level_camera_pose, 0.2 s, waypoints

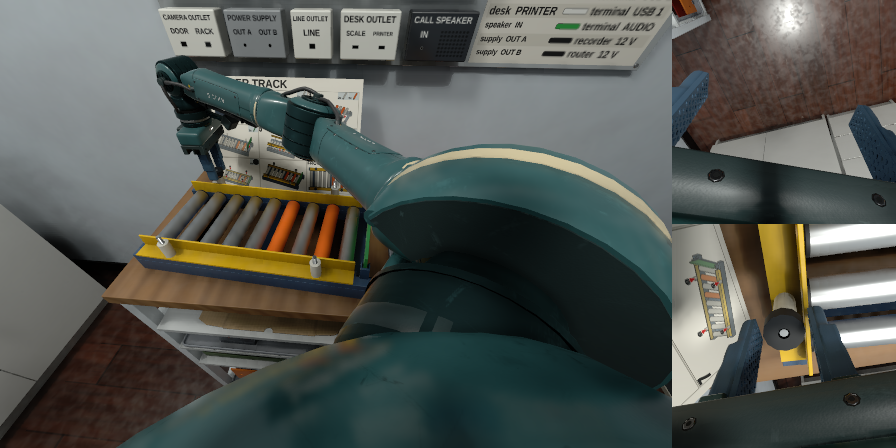R -298 348 537, 0 100 0, -5 0 -100, 37. L -526 198 -134, 0 100 0, -57 0 -82, 110. Base. Head -56 45. Camera 455, 0 71 71, 100 0 0
R425587384500600500495500400037 L369550216500600500443500418110 B500500500 E500500

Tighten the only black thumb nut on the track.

R425587384500600500511500401039 L369549216 E501500
